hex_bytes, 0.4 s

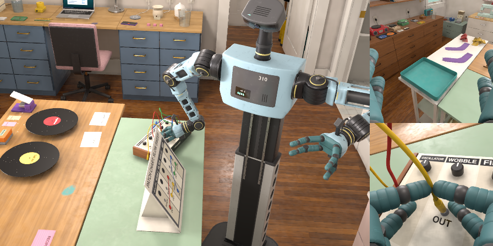R -99 1277 1829, -90 43 -3, 9 26 96, 0, tips 19 -7 110, 19 9 110, -19 28 131, -19 -26 131. L 386 743 965, -81 15 -56, -57 0 82, 112, tips 19 66 131, 19 -66 131, -19 -66 131, -19 66 131. Base. Camera 1374, 1 54 84, 100 -2 0

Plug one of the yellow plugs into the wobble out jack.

7EE80C80E7DA7F37BAFFF8008008008008008008008008008008008008007FE7FB800800800000800800800800800800800800800800800800800800800
